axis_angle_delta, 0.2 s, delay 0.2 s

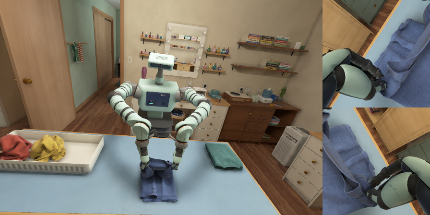R 638 -81 936, -30 -7 -95, 92 23 -31, 0, tips 14 37 102, 17 49 105, 0 46 104. L 637 83 936, -30 7 -95, -93 21 31, 0, tips 16 -38 102, 18 -50 106, 4 -44 104. Base. Camera 1201 -94 1514, -91 11 -41, 7 99 11

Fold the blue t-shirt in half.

right position: 0.1 0.1 -1.3; thumb: 0.4 3.2 -2.1; index: -0.1 -2.6 -1.4; middle: 0.3 -1.1 -0.6
left position: 0.0 -0.1 -1.3; thumb: 0.3 -3.2 -2.1; index: -0.2 2.8 -1.5; middle: 0.0 0.9 -0.5
